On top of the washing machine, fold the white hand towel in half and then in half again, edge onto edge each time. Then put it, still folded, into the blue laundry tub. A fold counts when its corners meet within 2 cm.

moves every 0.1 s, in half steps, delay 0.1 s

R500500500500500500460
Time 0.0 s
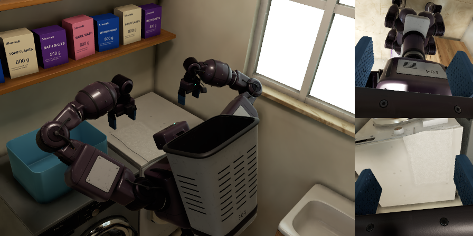C534 R526737634501600500432500427094e604724651 L453730568500600499568500573094e401701500

R489510508500506500460
R471526522500518500460
R447546540500532498500
R427562553500544498460
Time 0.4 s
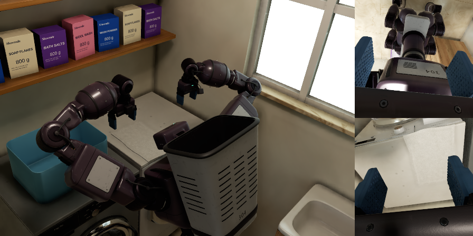C534 R522740636501600500426500432071e603724651 L453730568500600499568500573094e401701500

R416572561500550498460
R414576563502554500472
R414576563502554500500
R416576563502556500500
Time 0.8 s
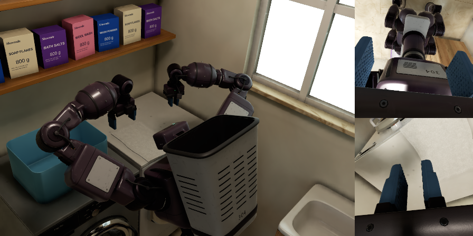C534 R506754648502600499408502462022e592722656 L453730568500600499568500573094e401701500

R416578563502558498500
R416580563502558500500
R414580561500560500500
R416578561500560500500e412510519
